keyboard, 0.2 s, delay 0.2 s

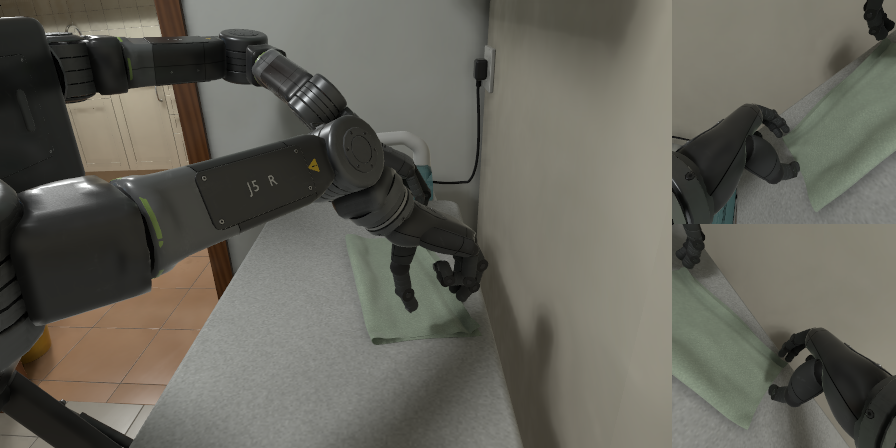R 96 322 477, 6 100 1, 95 -6 29, 46, tips 15 15 124, 23 76 125, 6 76 126, -10 41 65, -22 40 58. L 75 326 719, 7 100 0, -99 7 12, 49, tips 15 -13 124, 24 -77 125, 6 -77 126, -10 -40 66, -21 -39 60. Camera 1254, -3 42 91, 100 7 0

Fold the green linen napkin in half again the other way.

R> a9 r3 w24 k1 q8 x2 little 0 -1 1 L> w1 i1 e8 x3
